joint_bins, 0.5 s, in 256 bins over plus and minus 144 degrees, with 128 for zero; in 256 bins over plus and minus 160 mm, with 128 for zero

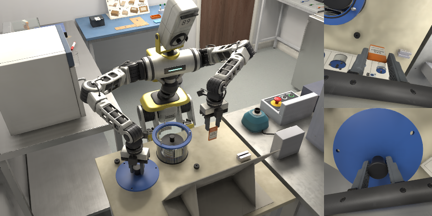R joints 108 51 -119 82 -77 77 -121, 503 -332 85, 0 0 -100, 53 85 0, 35. L joints 120 10 -114 75 123 -82 60, 484 28 205, 0 1 -100, -7 100 0, 41. Torso joints 408. Base. Camera 1375 -503 1061, -76 26 -59, 34 94 -3

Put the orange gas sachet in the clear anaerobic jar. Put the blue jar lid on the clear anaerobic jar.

128 128 128 128 128 128 128 58 128 113 132 118 131 126 134 89 128 128 128 128
